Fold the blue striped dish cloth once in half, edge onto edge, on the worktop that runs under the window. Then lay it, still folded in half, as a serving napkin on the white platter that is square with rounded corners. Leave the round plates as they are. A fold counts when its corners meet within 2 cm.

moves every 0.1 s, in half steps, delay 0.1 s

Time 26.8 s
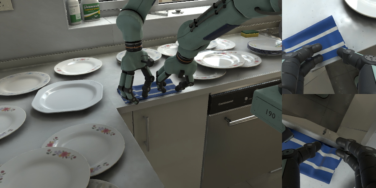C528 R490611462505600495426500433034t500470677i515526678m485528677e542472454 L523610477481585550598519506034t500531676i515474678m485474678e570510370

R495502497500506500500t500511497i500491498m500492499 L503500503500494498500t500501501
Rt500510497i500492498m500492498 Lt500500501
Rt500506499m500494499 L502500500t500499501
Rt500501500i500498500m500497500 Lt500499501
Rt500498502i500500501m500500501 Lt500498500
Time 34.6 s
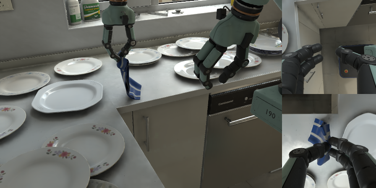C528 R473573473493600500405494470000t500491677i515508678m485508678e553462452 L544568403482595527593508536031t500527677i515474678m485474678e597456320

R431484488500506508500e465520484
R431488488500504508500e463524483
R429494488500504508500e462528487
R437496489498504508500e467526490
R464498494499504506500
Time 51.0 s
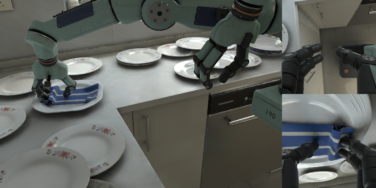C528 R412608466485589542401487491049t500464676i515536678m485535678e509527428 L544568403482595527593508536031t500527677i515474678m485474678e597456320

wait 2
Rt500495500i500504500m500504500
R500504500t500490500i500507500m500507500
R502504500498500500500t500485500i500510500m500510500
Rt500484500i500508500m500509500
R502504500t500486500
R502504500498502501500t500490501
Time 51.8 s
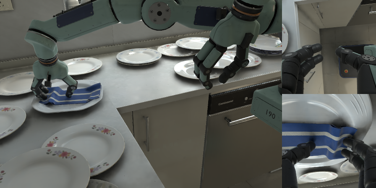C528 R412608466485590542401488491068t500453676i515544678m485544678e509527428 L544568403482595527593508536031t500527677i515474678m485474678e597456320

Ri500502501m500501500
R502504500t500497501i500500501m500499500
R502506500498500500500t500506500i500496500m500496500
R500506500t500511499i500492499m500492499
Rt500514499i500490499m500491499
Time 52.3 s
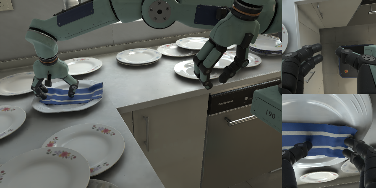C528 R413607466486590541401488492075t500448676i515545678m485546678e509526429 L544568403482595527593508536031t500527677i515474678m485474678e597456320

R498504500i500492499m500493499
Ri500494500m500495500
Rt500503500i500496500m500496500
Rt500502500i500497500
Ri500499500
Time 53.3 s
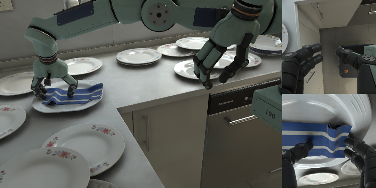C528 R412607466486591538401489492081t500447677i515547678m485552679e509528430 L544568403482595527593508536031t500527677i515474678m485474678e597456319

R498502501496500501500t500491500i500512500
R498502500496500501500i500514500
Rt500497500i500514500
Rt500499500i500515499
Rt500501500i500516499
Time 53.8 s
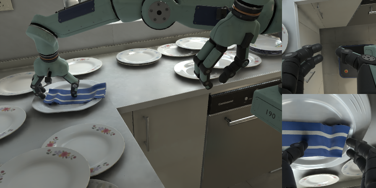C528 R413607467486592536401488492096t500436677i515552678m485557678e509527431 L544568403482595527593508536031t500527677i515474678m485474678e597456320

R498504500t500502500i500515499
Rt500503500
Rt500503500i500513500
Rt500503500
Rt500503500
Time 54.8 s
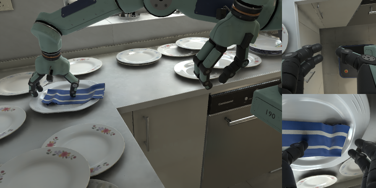C528 R412606466479593531402481489109t500436676i515574677m485561678e511519433 L544568403482595527593507536031t500527677i515474678m485474678e597456319

R493496486495474513500i500489501
R491500486498476508500
R491502488499478504500m500501500
R494502490500484502500t500502501i500498500
Rt500503501
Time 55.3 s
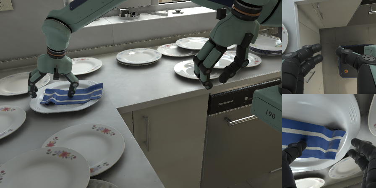C528 R410605463467592523408475470107t500433676i515563678m485562678e514508437 L544568403482595527593507536031t500527677i515474678m485474678e597456320

hold
Rt500504500
hold
R500502502
R510502502t500502500
R520502503
R526502504
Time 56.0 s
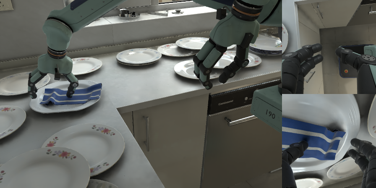C528 R410605462466591523409474469102t500438677i515563678m485562678e515507437 L544568403482595527593507536031t500527677i515474678m485474678e597456320

R528502502t500498500
R528502502
R529502500t500496500
R518502502
Rt500495500
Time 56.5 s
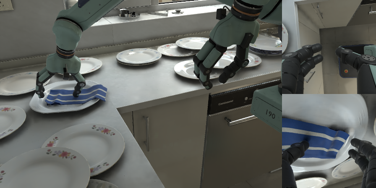C528 R417605463466591523409474469101t500439677i515563678m485562678e519499438 L544568403482595527593507536031t500527677i515474678m485474678e597456320

hold
Rt500496500
Rt500496500
R502504500500500498500t500502500i500496500m500497500
R502506500503502497500t500507500i500493500m500494500
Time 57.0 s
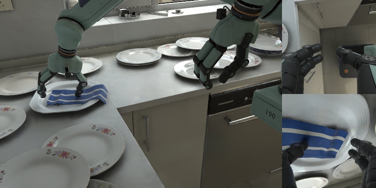C528 R418605463466591523409474469103t500437677i515563678m485562678e519498438 L544568403482595527593508536031t500527677i515474678m485474678e597456320

R501510502504504493500t500510500i500490500m500491500
R501510502505504489500t500499500i500499500m500500499
R501512502505504487500t500501500i500498500m500499500
R501510502505504487500t500505500i500495500m500495500
R501510502507502487500t500511500i500491500m500490500
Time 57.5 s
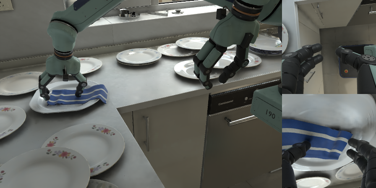C528 R419607464476593527406484471090t500444677i515556678m485557678e516503436 L544568403482595527593508536031t500527677i515474678m485474678e597456320

R500510500507500489500t500512499i500489499m500489499
R499506498506500491500t500512499i500489499m500489499
R499506498503500495500i500491499m500492499
R499502498503500497500t500505500i500494500m500494500
Ri500496500m500496500
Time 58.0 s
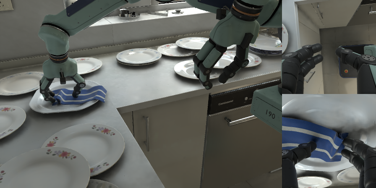C528 R420608464484594531405494471060t500459676i515541677m485542677e513510432 L544568403482595527593508536031t500527677i515474678m485474678e597456320

Rt500500501i500498501m500499501
Rt500498501
Rm500500501
hold
R494502501502500500500
R488502499504500501500t500501500m500499500
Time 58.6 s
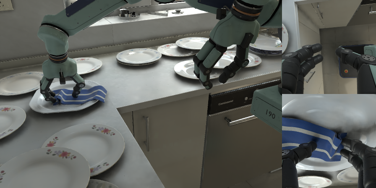C528 R420608464484593532405494471058t500459677i515539678m485540678e513511432 L544568403482595527593508536031t500527677i515474678m485474678e597456319

R482502498504500501500t500501500
R480502497504500501500
R482502500505500505500m500499500
R484500498506500510500i500501501
R488500497
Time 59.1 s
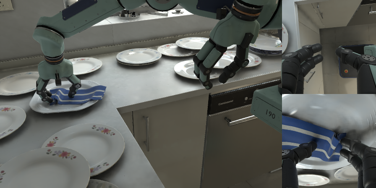C528 R416608463482592535405493471057t500459677i515537678m485539678e512515430 L544568403482595527593508536031t500527677i515474678m485474678e597456320

R494500499501500504500
Rt500501500
hold
Ri500499500
R500500500
R504494501499504498500t500497500i500504500m500503500
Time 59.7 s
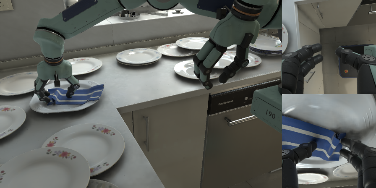C528 R414608463479591536405490471057t500459677i515538678m485539678e512514429 L544568403482595527593508536031t500527677i515474678m485474678e597456320

R510488500497506497500t500491500i500510500m500509500
R515488499499506498500t500488500i500514500m500513500
R515490499t500490500
R513496499500500498500
R510500500
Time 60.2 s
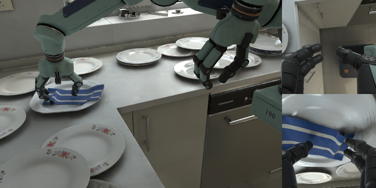C528 R417606463482592536404492474080t500448677i515550678m485551678e512512429 L544568403482595527593507536031t500527677i515474678m485474678e597456320

R510502500500500498500
R510502500501500496500
R508504500501500496500
R506504499
R504502501502500499500
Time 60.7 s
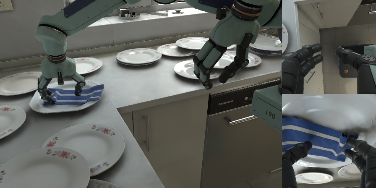C528 R420607463484592537404494474082t500447677i515552678m485552678e513511429 L544568403482595527593507536031t500527677i515474678m485474678e597456320

hold
hold
hold
hold
R500502498500500498500
R499506498501500496500
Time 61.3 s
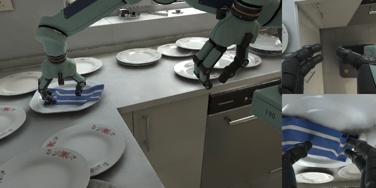C528 R420607463485591537404495474082t500447677i515552678m485552678e513511429 L544568403482595527593507536031t500527677i515474678m485474678e597456320

R498506500501500496500
R500504500501500496500
hold
hold
R500502500
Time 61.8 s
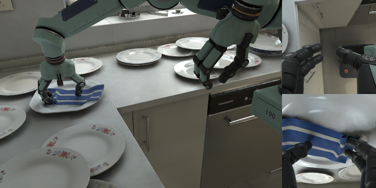C528 R420608463487592538404498474083t500447677i515552678m485552678e512514428 L544568403482595527593508536031t500527677i515474678m485474678e597456320

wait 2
R492502500500500498500
R485502501i500500499
R482502500
R484500500
R485500501i500501500
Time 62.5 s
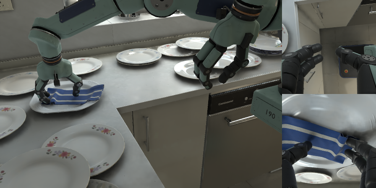C528 R417608463488592538404498474082t500447677i515551677m485552678e511519428 L544568403482595527593508536031t500527677i515474678m485474678e597456320

R487498501501500502500
R488498499501500506500i500501501
R488496499501500506500
R490494500499500506500i500501501
R492496500499500506500
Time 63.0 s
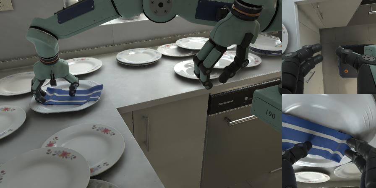C528 R414607463485591538404495474083t500447677i515552678m485552678e510522428 L544568403482595527593508536031t500527677i515474678m485474678e597456320

hold
R499500498
hold
hold
hold
R500492500i500500499
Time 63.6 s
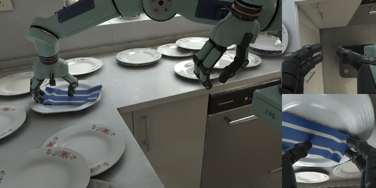C528 R413607463483591538404493474083t500447677i515552678m485552678e510521429 L544568403482595527593508536031t500527677i515474678m485474678e597456320

R500482500
R500468500
R502456500
R500446500
R500444500
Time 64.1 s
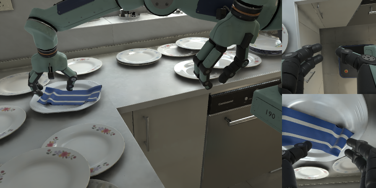C528 R413599463483591538404493474083t500447677i515552678m485552678e511518429 L544568403482595527593507536031t500527677i515474678m485474678e597456320

R500460500
hold
hold
hold
R507472497t500497500i500503501m500504500
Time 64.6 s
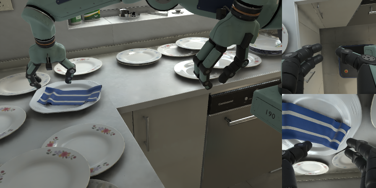C528 R413593463483591538404493474083t500447677i515552678m485552678e512515429 L544568403482595527593507536031t500527677i515474678m485474678e597456320

R515444495t500493500i500507501m500507500
R526428494t500490500i500510500m500510500
R536432494t500489500i500511500m500511500
R549438491
R563444486
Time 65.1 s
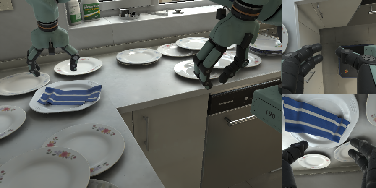C528 R419579462483591538404493473105t500435677i515563678m485563678e516501428 L544568403482595527593507536031t500527677i515474678m485474678e597456320

R576454483
R582462482e563408504
R588474482
R587482481
R558490487
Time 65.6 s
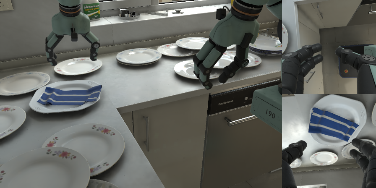C528 R439569458482591538404492473110t500433677i515565678m485566678e533475428 L544568403482595527593507536031t500527677i515474678m485474678e597456320

R524496493
hold
hold
hold
hold
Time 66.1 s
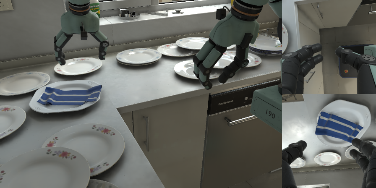C528 R445568457483591538404493474110t500433677i515565678m485566678e538470428 L544568403482595527593507536031t500527677i515474678m485474678e597456320

hold
hold
hold
hold
hold
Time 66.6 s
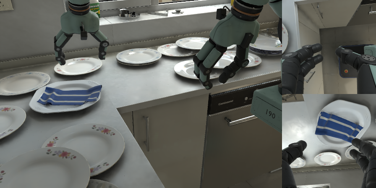C528 R445568457483591538404493474110t500433677i515565678m485566678e538470428 L544568403482595527593508536031t500527677i515474678m485474678e597456320

hold
hold
hold
hold
hold
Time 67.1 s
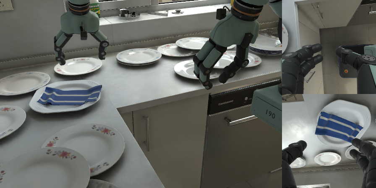C528 R445568457483591538404493474110t500433677i515565678m485566678e538470428 L544568403482595527593507536031t500527677i515474678m485474678e597456320

done
